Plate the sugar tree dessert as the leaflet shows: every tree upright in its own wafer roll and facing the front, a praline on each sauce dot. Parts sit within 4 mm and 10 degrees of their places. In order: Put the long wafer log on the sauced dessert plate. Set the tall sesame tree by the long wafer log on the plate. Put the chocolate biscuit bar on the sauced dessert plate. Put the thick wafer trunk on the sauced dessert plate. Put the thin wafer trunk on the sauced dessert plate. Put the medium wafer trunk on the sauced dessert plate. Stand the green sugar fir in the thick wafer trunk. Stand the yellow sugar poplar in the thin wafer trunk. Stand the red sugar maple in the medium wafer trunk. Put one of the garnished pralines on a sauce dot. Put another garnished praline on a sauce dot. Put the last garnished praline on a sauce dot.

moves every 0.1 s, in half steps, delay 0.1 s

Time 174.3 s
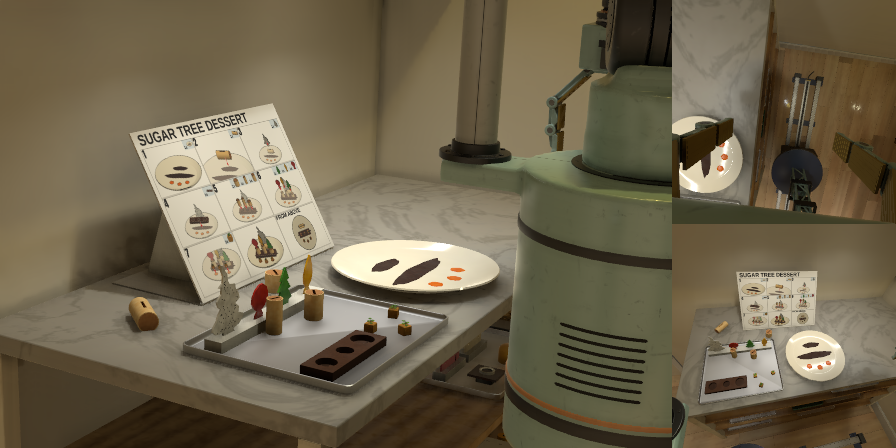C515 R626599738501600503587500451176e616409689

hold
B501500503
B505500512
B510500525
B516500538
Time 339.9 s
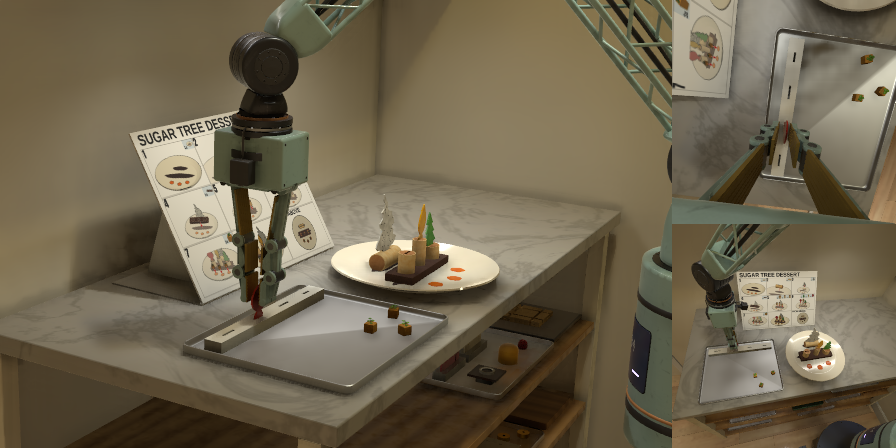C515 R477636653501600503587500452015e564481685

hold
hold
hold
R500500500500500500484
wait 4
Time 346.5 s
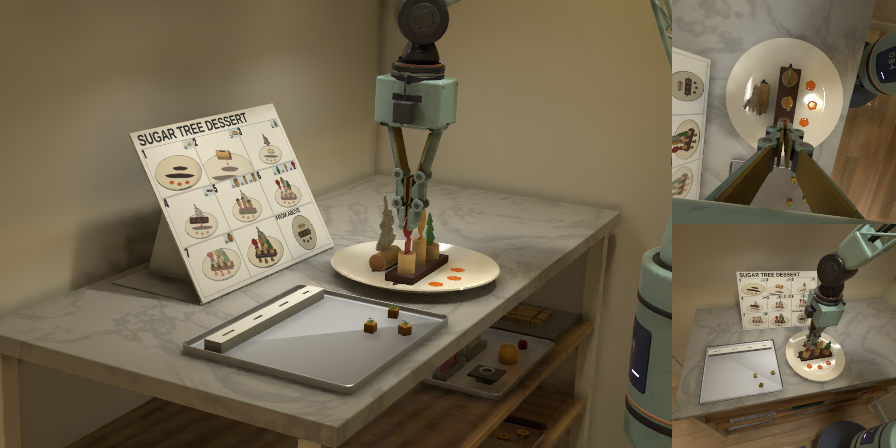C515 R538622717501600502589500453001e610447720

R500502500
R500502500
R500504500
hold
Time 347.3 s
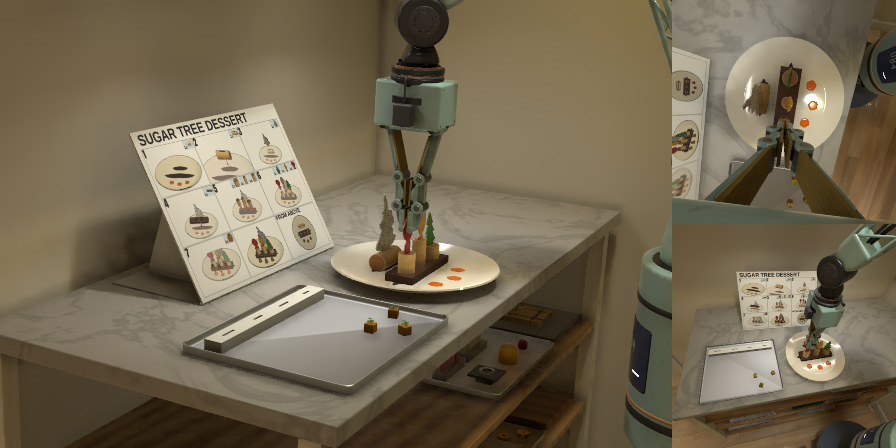C515 R538624717501600502589500453001e609447720

R502506500
R500506500
R498506500
R500506500
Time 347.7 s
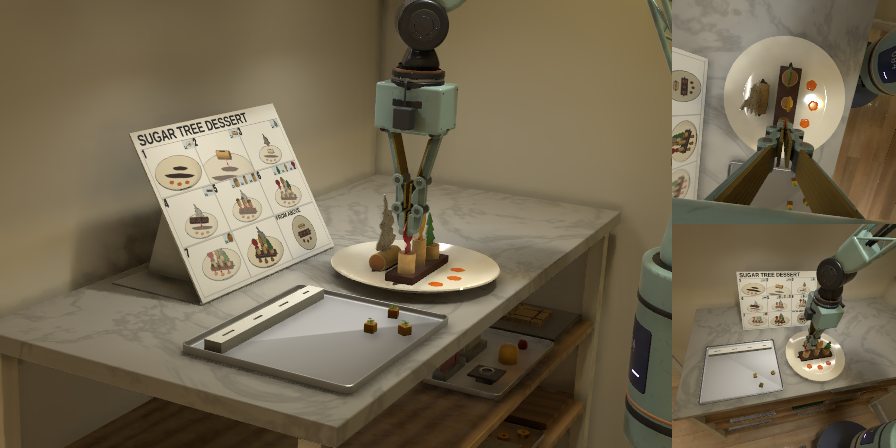C515 R538625717501600502589500453001e608448720

R500504500
R500504500
hold
R500502500
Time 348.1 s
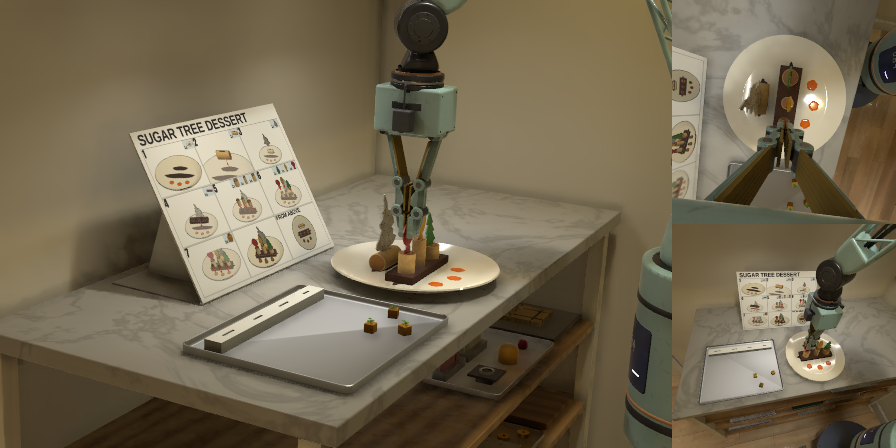C515 R538626717501600502589500453001e607448720

R500502500
hold
R500502500
R502502500
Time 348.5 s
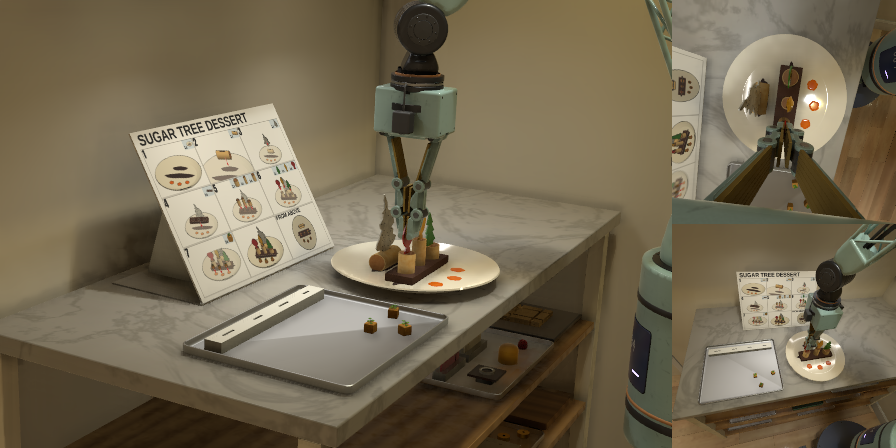C515 R538626717501600502589500453001e606448720

hold
R500500500
hold
hold
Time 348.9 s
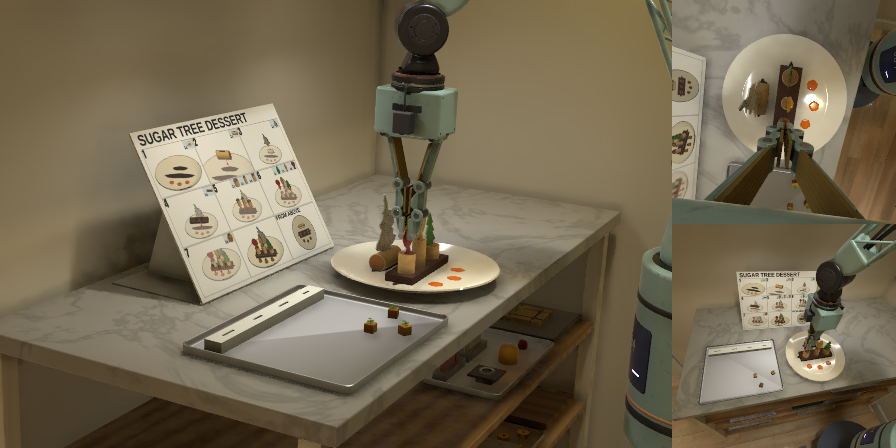C515 R538627717501600502589500453001e606448720

hold
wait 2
R500500500500500500508
hold
hold
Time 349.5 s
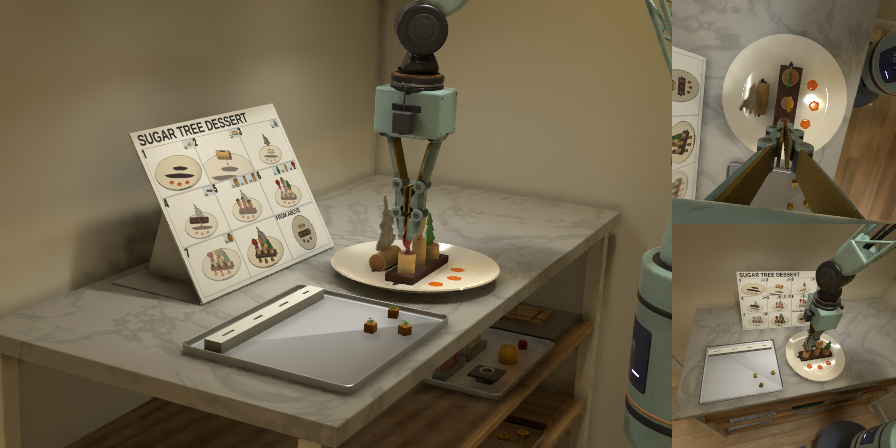C515 R538627717501600502589500453002e606448720

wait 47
R500500500500500500514
R500500500500500500504
hold
hold
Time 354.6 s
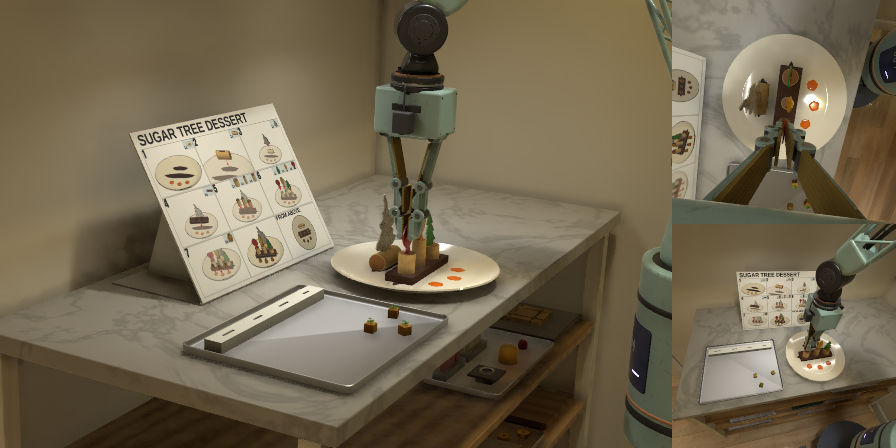C515 R538627717501600502589500453016e606448720

hold
hold
R500500500500500500515
hold
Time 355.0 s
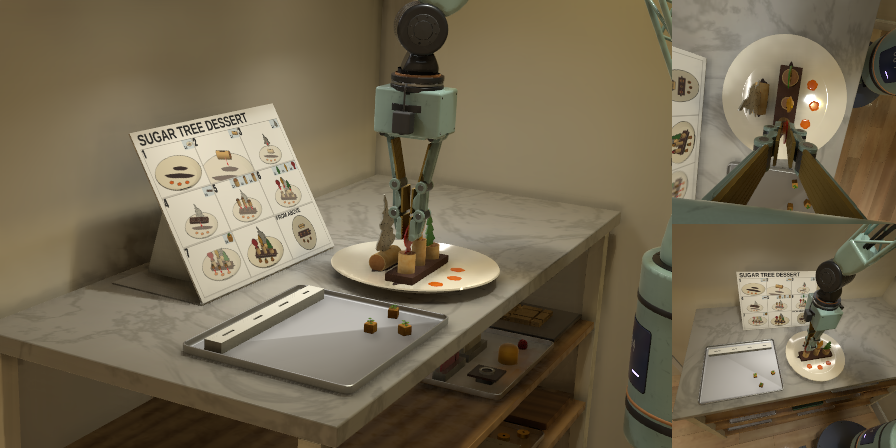C515 R538627717501600502589500453010e606448720

hold
hold
hold
hold
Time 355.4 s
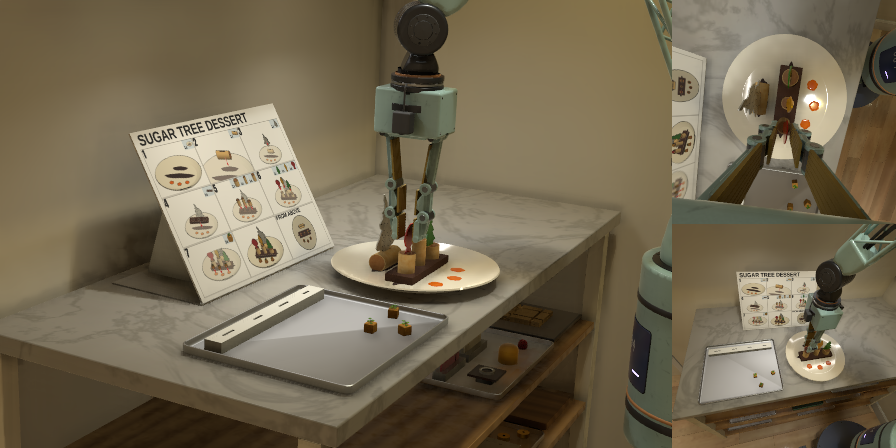C515 R538627717501600502589500453025e606448720

R500490500
R500476500
R500460500
R500450498
R497438494500498500500
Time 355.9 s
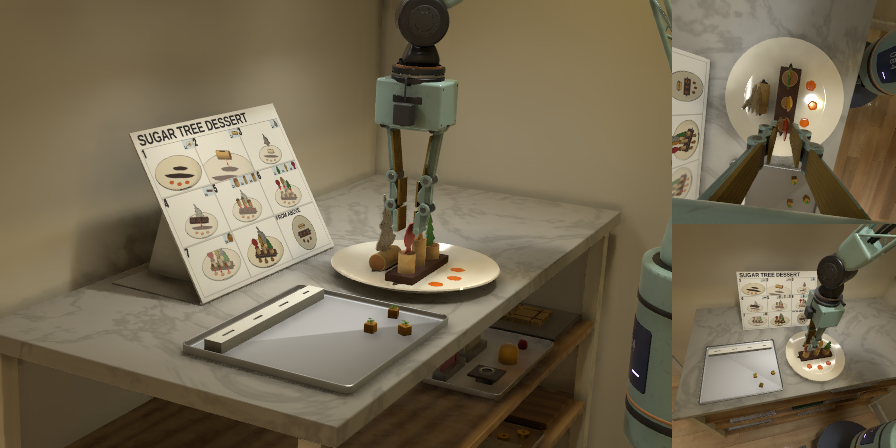C515 R538622717501600502589500453025e610447720

R495438485
R492468463500494498500
R488504438500488498500
R488526426500486498500
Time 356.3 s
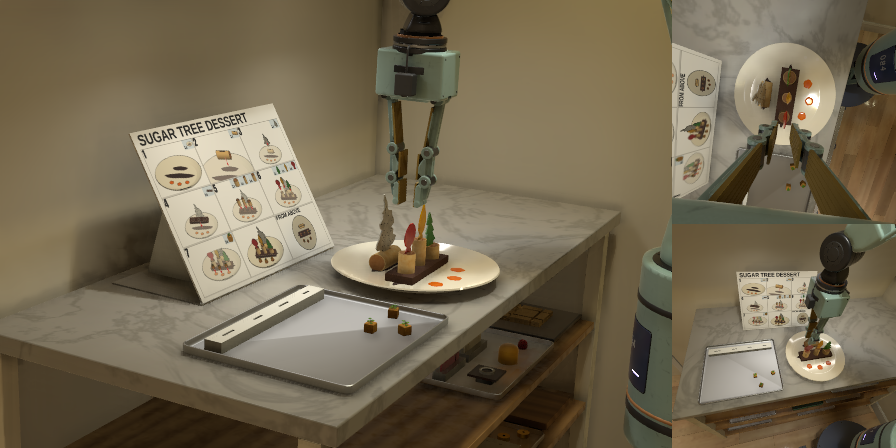C515 R537610713500600502590501456025e619444719

R490526427500486500500
R487526428498486502500
R487528430498486500500
R489530431498486500500
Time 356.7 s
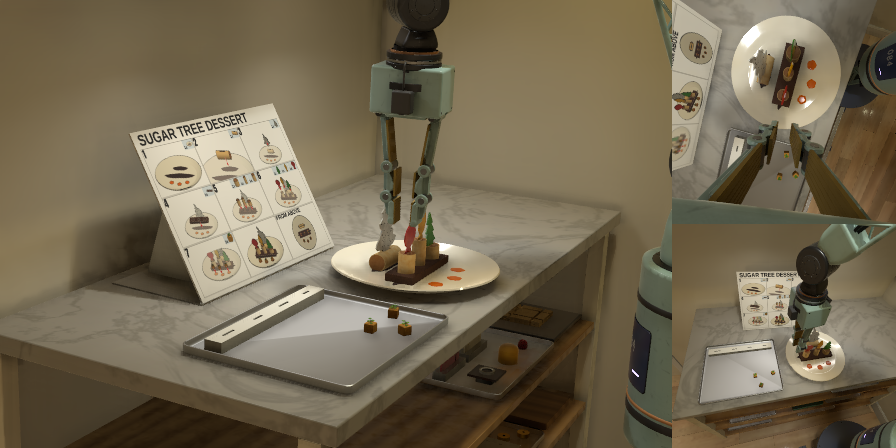C515 R534616698500600504594501465025e612447712

R491530429496488500500
R493530431496488502500
R491532433496488502500
R492544443496490502500
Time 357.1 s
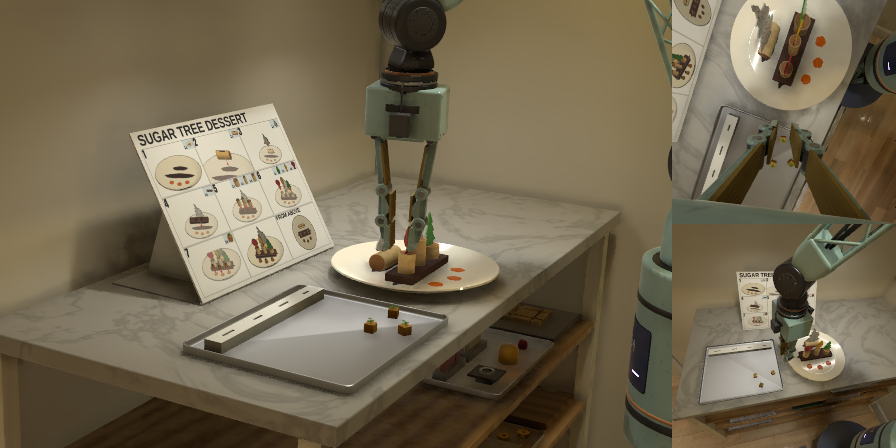C515 R532621685501600505596501473025e605450703

R492556457496494500500
R495558471
R498552480
R499540486
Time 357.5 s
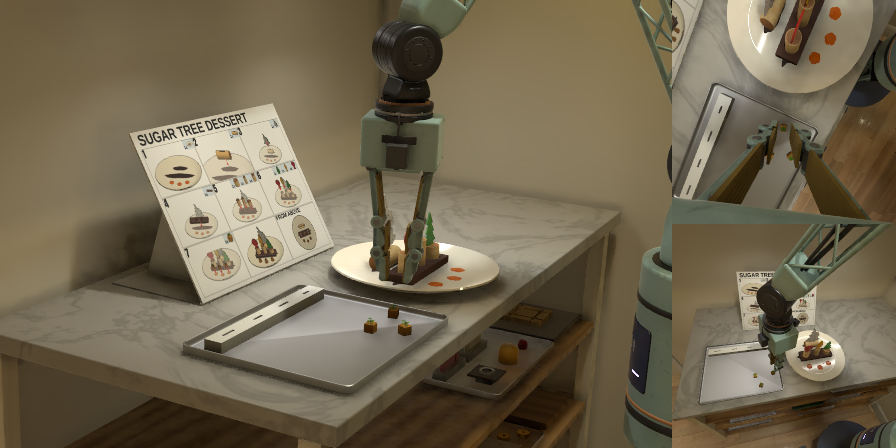C515 R530633674501600504598500479025e596456696

R499528490
hold
R500502500
hold
